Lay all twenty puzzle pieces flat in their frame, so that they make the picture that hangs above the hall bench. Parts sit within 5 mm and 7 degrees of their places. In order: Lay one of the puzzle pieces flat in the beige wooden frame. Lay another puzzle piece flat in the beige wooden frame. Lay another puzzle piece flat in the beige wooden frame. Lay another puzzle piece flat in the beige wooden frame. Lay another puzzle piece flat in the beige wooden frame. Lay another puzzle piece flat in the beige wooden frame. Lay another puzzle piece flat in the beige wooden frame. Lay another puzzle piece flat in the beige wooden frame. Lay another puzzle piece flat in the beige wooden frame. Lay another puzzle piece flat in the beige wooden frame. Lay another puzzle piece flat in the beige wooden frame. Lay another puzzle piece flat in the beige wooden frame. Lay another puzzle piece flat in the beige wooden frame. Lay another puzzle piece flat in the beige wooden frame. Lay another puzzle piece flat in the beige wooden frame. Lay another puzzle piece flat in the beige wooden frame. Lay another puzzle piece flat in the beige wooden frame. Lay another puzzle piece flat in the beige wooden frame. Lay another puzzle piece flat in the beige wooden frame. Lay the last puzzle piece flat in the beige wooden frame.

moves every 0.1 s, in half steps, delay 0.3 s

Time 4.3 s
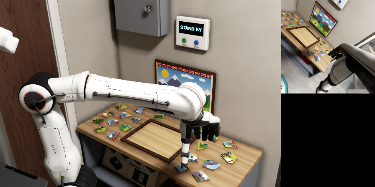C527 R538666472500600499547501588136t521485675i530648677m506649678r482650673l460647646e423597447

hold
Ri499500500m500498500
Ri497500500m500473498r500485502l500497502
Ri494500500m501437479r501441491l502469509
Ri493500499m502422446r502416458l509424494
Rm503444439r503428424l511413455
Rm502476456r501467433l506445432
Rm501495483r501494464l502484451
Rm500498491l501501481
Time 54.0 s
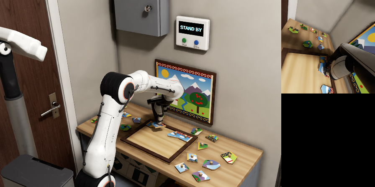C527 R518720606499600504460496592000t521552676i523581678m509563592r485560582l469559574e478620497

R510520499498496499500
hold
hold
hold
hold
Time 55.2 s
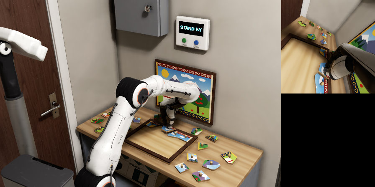C527 R525726606499600504449496586000t521552676i523581678m509563592r485560582l469559574e485627503

R499504497500496500500
R499508497
R501512498
R503512499
R504510497
R506504497
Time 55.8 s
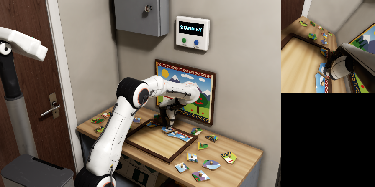C527 R525727606499600503447496585000t521552676i523581678m509563592r485560582l469559574e486627503

R506500497
R504500497
R501502498t500505499i501495498r500501499
R501500498t500502500i500498500r500500499
Rt500499500i500501500r500499500
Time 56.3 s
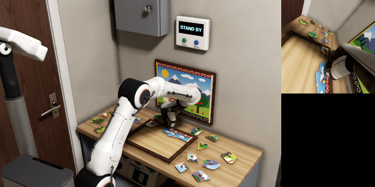C527 R526730605499600503447496585000t521552676i523581678m509563592r485560582l469559574e487629504

Rt500499500i500501500r500500501
Rt500498500i500502500
R498498499t500497500i500503500
R499496497t500493500i499506500m500500502r500499502l500499502
R499488497t500492500m500501505r500498506l501498505
R497480501t500495500m499501506r500498507l500499505
R485468510502496501500t500499500m499501506r500499506l501498506
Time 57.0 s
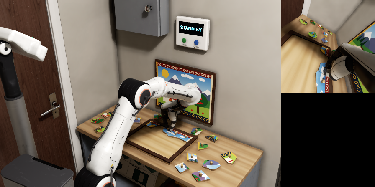C527 R526730605499600503447497585004t521548677i523585678m509563592r486560583l469559575e487629504

R467460525500492500500m500497507r500499504l501498505
R438464545500488500500m500498506r500500503
R415474562500484500500m500499505r500500503l500500502
R402482576500480500500l500500502
R401488582500480500500
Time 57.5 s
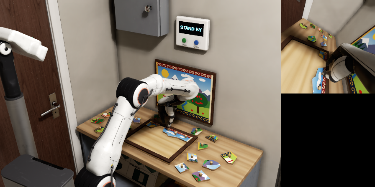C527 R519722611498600504443496582009t521544677i522589678m509561603r486557592l470555583e484628506

R396494584502480501500
R393496580502480501500
R398502576502482501500
R400506577503482502500
R403512574504482500500
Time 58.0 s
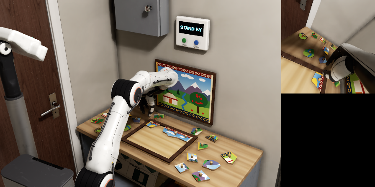C527 R491719633498600502428497570010t521544677i522589678m509562605r486557594l469555585e477636520

R407514572503482502500
R427518557502484501500
R452518540503490502500
R478516520503496502500
R495514504
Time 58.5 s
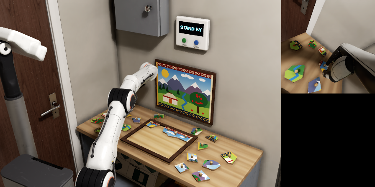C527 R465723653498600501417498556010t521544677i522589678m509562605r486557594l469555585e471656537

R504508497
R504502497502500501500
hold
hold
hold
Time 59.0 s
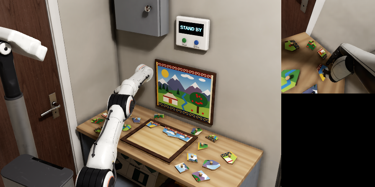C527 R462726655497600502416497555010t521544677i522589678m509562605r486557594l469555585e470660539

hold
R502498497
R505496496
hold
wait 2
R501510498
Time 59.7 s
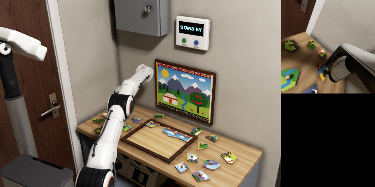C527 R463726655497600503416496554010t521544677i522589678m509562605r486557594l469555585e470660539

R500522500t500502500i500496500
R500526500t500505500i500494500
R500520500i501494500
R501510498t500504500i501494500
R501504498t500504500i501494500
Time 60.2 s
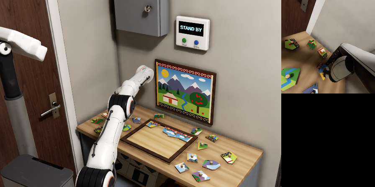C527 R463730656497600502416496554008t521545677i522587679m509562605r486557594l469555585e470662540

Rt500504500i501494500
Rt500501500i500498499
Rt500504499i500494498m500500499r500500499l501500498
Rt500506498i501493497m500500495r500500496l501501496
hold
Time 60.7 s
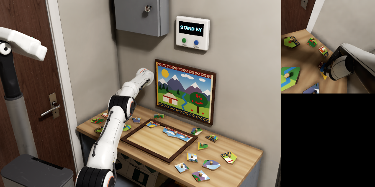C527 R463732656497600503416496554000t522550677i523580679m509562605r486557594l469555585e470663540

Rt500507498i501492498m500500495r500500496l501501496
R502496497m500500496r500500496l501501496
R502494497m500500496r500500496
R502490497m500500496r500501496l500501497
R499482497m500500496r500501496l500501497
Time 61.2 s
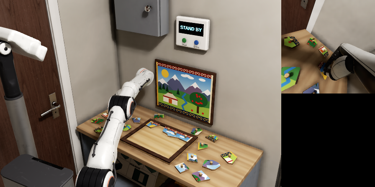C527 R463732656497600502416496554000t521551677i523579679m509562599r486557589l470556580e470663540

R502472497m500500496l500501497
R503464495500504500500m500501496r499501497l500501498
R511460488500520500500
R515460481500534500500r499502498
R524464474502544501500
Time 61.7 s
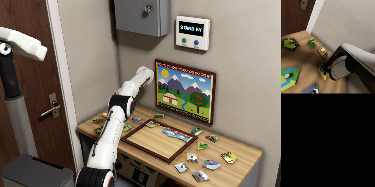C527 R463728656497600503416496555000t521550677i523579679m509563593r486558583l470558575e470660539

R527470472503552499500
R531476469501556498500
R532482467501558498500
R533488466501558498500
R532490467501558498500
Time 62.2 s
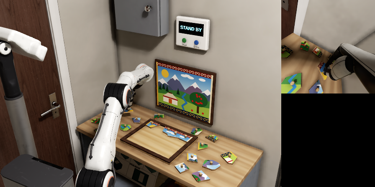C527 R468720652498600503439496579000t521550677i523579679m509564591r485560581l469559574e468640527

R528492470499554497500
R525494472499550497500
R524496474500546496500
R523496476498542495500
R522496478497540496500
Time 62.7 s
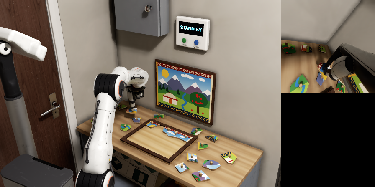C527 R479717643499600504494496600000t521550677i523579679m509564591r485560581l469559574e462623509

R523498479499540497500
R524498477499542497500
R524496477499542497500
R525498475497546496500
R529498473497552496500
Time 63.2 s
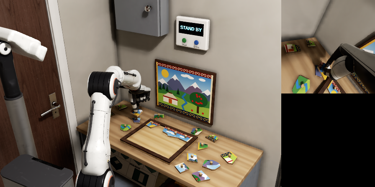C527 R486717636501600504533496594000t521550677i523579679m509564591r485560581l469559574e458619504

R533498470499558497500
R535500469499560497500
R537502470497562496500
R535502469497562496500
R535504467497562498500
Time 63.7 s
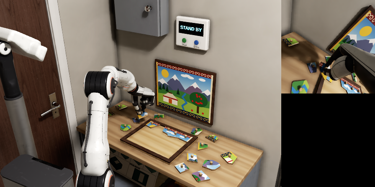C527 R494717629502600503574496567000t521550677i523579679m509564591r485560581l469559574e455619504

R535504467497562498500
R535506469497560498500
R533506470497560498500
R533508470497562498500
R534508468497562498500
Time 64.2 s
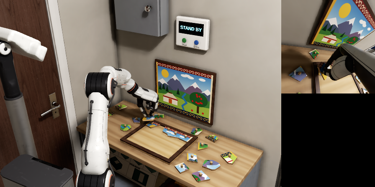C527 R504718619503600501599497515000t521550677i523579679m509564591r485560581l469559574e456624512

R533510470497560501500
R524518477497548501500
R519528483497534501500
R510528490498518499500
R504520493498506499500
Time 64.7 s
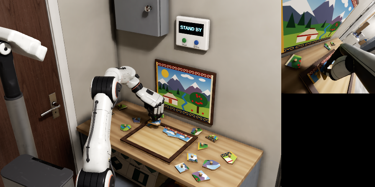C527 R512720611503600499592497460000t521551677i523579679m509564591r485560581l469559574e460634523

R500508496
R499502497
hold
hold
R500500496500502500500
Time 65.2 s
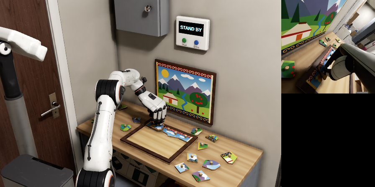C527 R514726609503600497586496450000t521550677i523579679m509564591r485560581l469559574e461637526

R501502494
R501504494500502500500
R501506494
R500508496
R499508497
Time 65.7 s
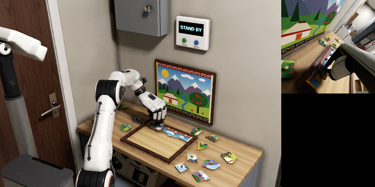C527 R514727609503600497586496449000t521550677i523579679m509564591r485560581l469559574e461637526

R501506498
R504502500
R506500501
R506500501
hold
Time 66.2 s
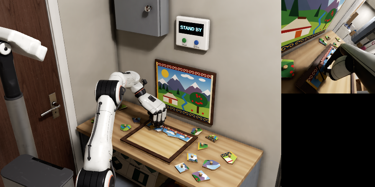C527 R514729608503600497586496449000t521550677i523579679m509564591r485560581l469559574e461638527

R504500497t501505498i501495498
Rt500502500i500498500
R501496498t500499500i500501500
R499496497t500499500i500502500
Rt500498500
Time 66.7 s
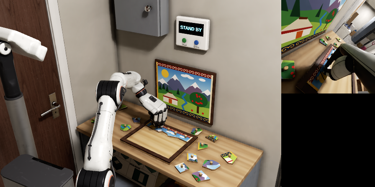C527 R515730609503600497586496449000t521550677i523579679m509564591r485560581l469559574e461639527

Rt500498500i499503500
R501494498t500495500i499507500m500500502r500499502l500499502
R501486498t501494500i499509500m500497505l500500504
R502478497t500497500m500499505r500498509l501498507
R508468486500494500500i499503500
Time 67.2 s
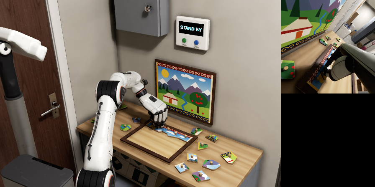C527 R515729609503600497586496449004t521547677i523581679m509563591r485560581l469559574e461638527

R517462470500488500500t500501500m500498506r500499506l500499503
R531466444500482500500m500498506r500500503l500500502
R542476425500476500500r500500503l500500502
R546482413500474500500m500500503
R548484410500472500500m499501502r500500502l501499501
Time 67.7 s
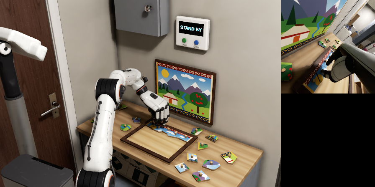C527 R516723606503600497588496453011t521543677i522589679m509562597r486557590l469556581e461633522

R551488409500472500500m499501502l501499501
R550492411500474500500m500501502l501499501
R547496412500474500500m500501502
R547498412500472500500
R547502412499472497500
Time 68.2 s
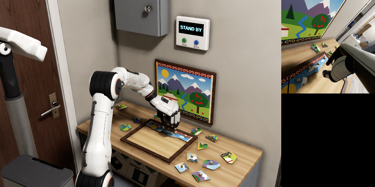C527 R530719584503600498597496477009t521544677i522589679m509560603r486557594l469556584e462617498

R548506410499474497500
R547510412501474498500
R545512415501474498500
R535514433501478498500
R525514455499486497500
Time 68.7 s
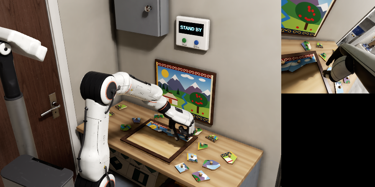C527 R544720559503600499600497506010t521544677i522589679m509561605r486557594l470555584e458609474

R513516477498494499500
R504516493
R501512498
hold
R498498499
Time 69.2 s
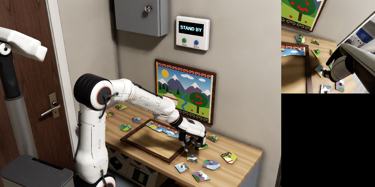C527 R551725546503600500598497521010t521544677i522589679m509561605r486557594l470555584e457608469

hold
hold
hold
R500500500
hold
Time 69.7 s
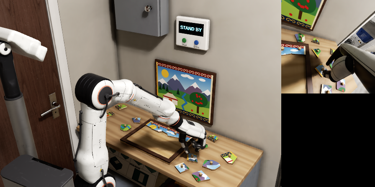C527 R551726546504600500598496521010t521544677i522589679m509561605r486557594l470555584e457608470

hold
hold
R499514502
R498530503t500504500i501495500
R499532502t500506500i501493500
R500522500i501493500
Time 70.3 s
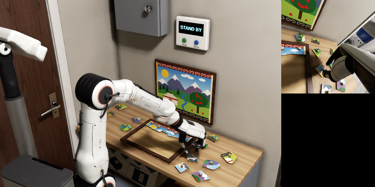C527 R551727546504600500598496521010t521544677i522589679m509561605r486557594l470555584e458608470

R500512500t500505500i501493500
R501506498t500505500i501493500
Rt500505500
Rt500502499
Rt501506498i501492497m500500498r500500498l500500499
